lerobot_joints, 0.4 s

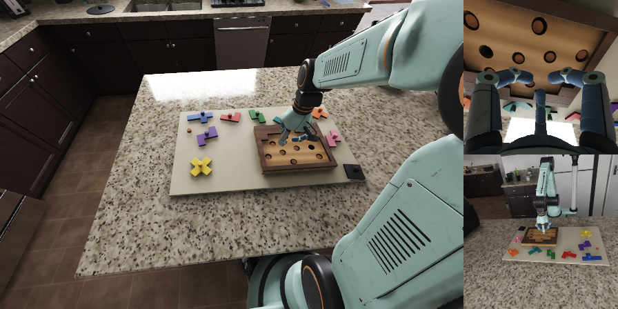R joints 7 5 114 1 52 -78, 390 -48 81, 0 0 -100, 34 94 0, 27, tips 0 -22 132, 19 10 132, -19 11 132. Torso joints 235. Base. Camera 43 202 555, 54 -6 -84, -11 -99 0
{"j1.pos": 6.9, "j2.pos": 5.2, "j3.pos": 113.5, "j4.pos": 1.3, "j5.pos": 51.6, "j6.pos": -77.6, "grip.pos": 19, "thumb_x.pos": 0.0, "thumb_y.pos": -21.9, "thumb_z.pos": 132.4, "index_x.pos": 18.7, "index_y.pos": 10.3, "index_z.pos": 132.0, "middle_x.pos": -18.7, "middle_y.pos": 10.6, "middle_z.pos": 132.1, "t1.pos": 234.5, "forward.pos": 0.0, "left.pos": 0.0, "turn_left.pos": 0.0}

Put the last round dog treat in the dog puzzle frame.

{"j1.pos": -8.3, "j2.pos": 10.2, "j3.pos": 104.9, "j4.pos": -1.7, "j5.pos": 55.3, "j6.pos": -60.3, "grip.pos": 20, "thumb_x.pos": 0.0, "thumb_y.pos": -21.6, "thumb_z.pos": 132.4, "index_x.pos": 19.4, "index_y.pos": 11.0, "index_z.pos": 132.0, "middle_x.pos": -18.1, "middle_y.pos": 10.2, "middle_z.pos": 132.1, "t1.pos": 234.5, "forward.pos": 0.0, "left.pos": 0.0, "turn_left.pos": 0.0}
